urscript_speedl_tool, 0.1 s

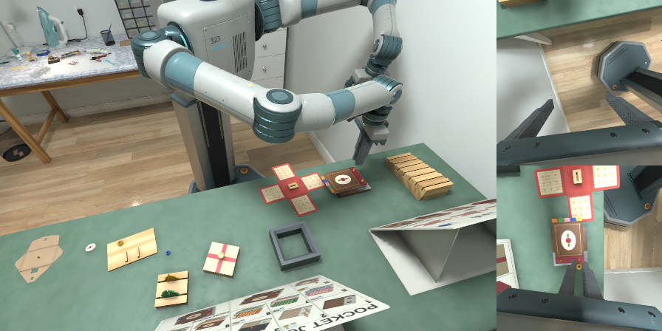R 351 624 618, 0 100 0, -5 0 100, 15. L 411 595 901, -12 97 20, -98 -8 -20, 128. Base. Camera 707, -3 72 70, 100 4 0

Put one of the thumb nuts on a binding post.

speedl(in_tool([0.015, 0.000, -0.008, 0.00, 0.00, 0.00]), a=5) # right
rq_move(236) # right
speedl(in_tool([0.000, 0.000, 0.000, 0.00, 0.00, 0.00]), a=5) # left
rq_move(0) # left
set_base([0.000, 0.000, 0.00])
